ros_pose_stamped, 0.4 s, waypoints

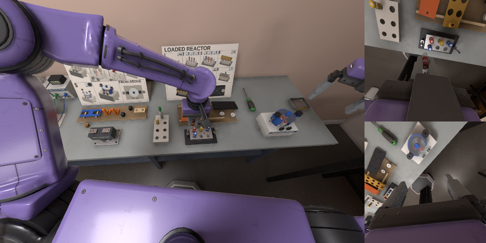R 424 -452 311, 0 0 -100, -50 -87 0, 94. L 389 -16 177, 0 1 -100, 15 -99 -1, 16. Base. Head 5 59. Camera 118 6 620, 52 5 -85, 9 -100 0
right_pose: {position: {x: 0.4242, y: -0.4524, z: 0.3110}, orientation: {x: 0.966, y: -0.257, z: -0.001, w: 0.000}}
right_gripper: {position: 0.0940}
left_pose: {position: {x: 0.3888, y: -0.0161, z: 0.1772}, orientation: {x: -0.997, y: -0.076, z: 0.002, w: 0.007}}
left_gripper: {position: 0.0161}
base: {forward: 0.0000, left: 0.0000, turn_left: 0.000}
head: {pan: 0.088, tilt: 1.023}

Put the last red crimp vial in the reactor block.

right_pose: {position: {x: 0.4242, y: -0.4525, z: 0.3110}, orientation: {x: 0.966, y: -0.257, z: -0.001, w: 0.000}}
left_pose: {position: {x: 0.3940, y: -0.0693, z: 0.1472}, orientation: {x: -0.997, y: -0.076, z: 0.000, w: 0.001}}
left_gripper: {position: 0.0121}
